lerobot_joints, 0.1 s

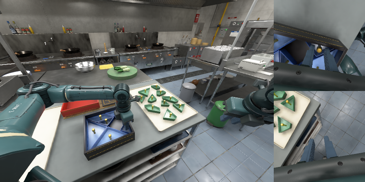R joints 109 55 -99 118 -100 79 -115, 477 -212 1018, 42 0 -91, 0 -100 0, 25. L joints 80 54 -87 118 82 -88 23, 395 205 888, 0 0 -100, -66 -75 0, 25. Torso joints 369. Base. Head 21 33. Camera 112 32 1317, 78 30 -55, 36 -93 0
{"right_j1.pos": 108.6, "right_j2.pos": 54.7, "right_j3.pos": -99.4, "right_j4.pos": 118.5, "right_j5.pos": -99.9, "right_j6.pos": 79.0, "right_j7.pos": -115.0, "right_grip.pos": 23, "left_j1.pos": 79.7, "left_j2.pos": 53.6, "left_j3.pos": -87.2, "left_j4.pos": 117.9, "left_j5.pos": 82.2, "left_j6.pos": -87.8, "left_j7.pos": 22.9, "left_grip.pos": 23, "t1.pos": 368.9, "forward.pos": 0.0, "left.pos": 0.0, "turn_left.pos": 0.0, "pan.pos": 21.1, "tilt.pos": 33.2}

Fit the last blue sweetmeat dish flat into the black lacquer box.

{"right_j1.pos": 108.6, "right_j2.pos": 54.7, "right_j3.pos": -99.4, "right_j4.pos": 118.5, "right_j5.pos": -99.9, "right_j6.pos": 79.1, "right_j7.pos": -115.0, "right_grip.pos": 23, "left_j1.pos": 83.7, "left_j2.pos": 56.5, "left_j3.pos": -83.6, "left_j4.pos": 120.2, "left_j5.pos": 87.6, "left_j6.pos": -92.5, "left_j7.pos": 23.6, "left_grip.pos": 23, "t1.pos": 369.0, "forward.pos": -0.2, "left.pos": 0.2, "turn_left.pos": 0.0, "pan.pos": 21.1, "tilt.pos": 33.2}
